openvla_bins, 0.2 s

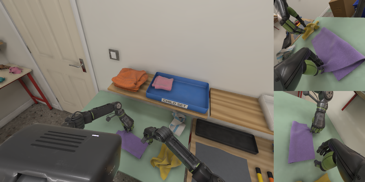R 72 323 868, -5 80 59, -38 -56 73, 25, tips 15 27 124, 21 67 125, 4 67 125, -13 67 122, -27 69 110. L -73 302 1019, 0 74 67, -80 -40 44, 2, tips 15 -35 126, 22 -53 126, 4 -52 126, -13 -52 122, -27 -50 109. Base. Camera 923, 0 -75 -67

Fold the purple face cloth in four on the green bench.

128 128 128 128 128 128 66 128 128 128 128 128 128 128 128 128 128 128 128 128 128 128 129 125 125 128 129 127 0 129 119 124 127 133 126 129 129 127 128 129 128 128 129 128 128 128 128
